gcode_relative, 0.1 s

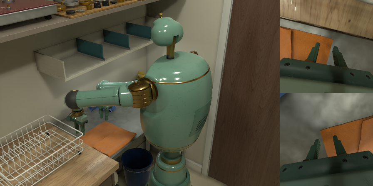R 493 43 909, -7 14 -99, -100 0 7, 39. L 492 249 910, -7 8 -99, 100 0 -7, 38. Base. Camera -634 1103 1919, 54 -69 -48, -79 -61 -1

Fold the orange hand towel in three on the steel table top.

T1 G91 G1 X-0.3 Y-0.6 Z-6.0
T2 G91 G1 X0.3 Y0.6 Z-6.3
